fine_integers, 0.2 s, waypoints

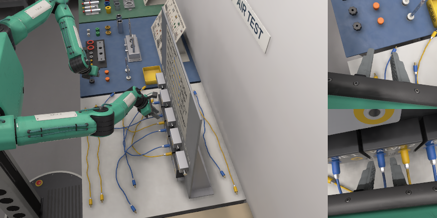R 714 116 82, 58 0 -82, -1 -100 0, 28. L 417 360 201, 24 52 -82, 90 -43 0, 32. Base. Camera 540 -935 1355, 13 64 -76, 98 -19 0
71401,11570,8178,29900,-83,9537,2837,41702,35975,20068,-23035,-14605,-7229,3179,0,0,0

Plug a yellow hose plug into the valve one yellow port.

69536,10348,10759,29926,-216,9387,3237,41696,35944,20079,-23029,-14599,-7232,3179,1,0,1
